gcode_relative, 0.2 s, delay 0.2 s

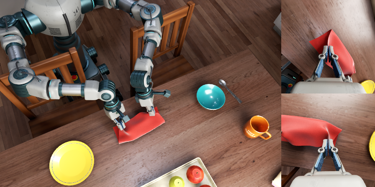R 706 -26 811, 42 1 -91, 13 -99 5, 2. L 726 128 812, 37 9 -92, 73 -65 23, 2. Camera 1042 -183 1856, -36 27 -89, 55 84 3

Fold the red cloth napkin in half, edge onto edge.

T1 G91 G1 X22.3 Y1.6 Z-2.8 A0.6 B-0.2 C5.0 S0.0
T2 G91 G1 X20.7 Y1.5 Z-0.7 A2.6 B0.5 C-2.6 S0.0
